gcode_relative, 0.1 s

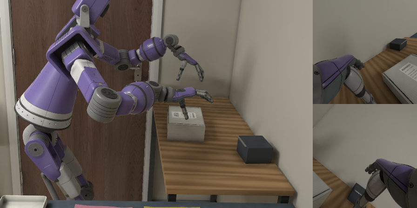R 535 -220 197, 64 7 -76, 76 9 65, 96, tips 15 -12 123, 21 105 124, 4 107 126, -13 107 122. L 599 201 201, -2 -26 -96, -95 30 -7, 96, tips 15 12 123, 21 -106 124, 4 -106 125, -13 -107 122. Base. Camera 111 -1710 748, 16 93 -33, 99 -15 6

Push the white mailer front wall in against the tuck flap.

G4 P0
